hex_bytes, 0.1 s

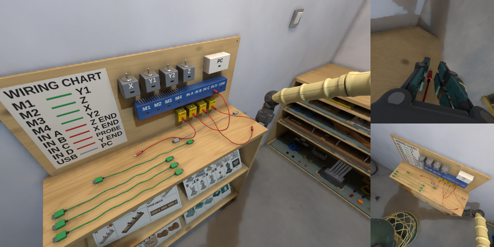R 449 703 752, -17 97 -19, 71 -1 -70, 22. Camera 1387, 0 64 77, 100 -1 0

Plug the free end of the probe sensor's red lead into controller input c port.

800800800800800800CE3
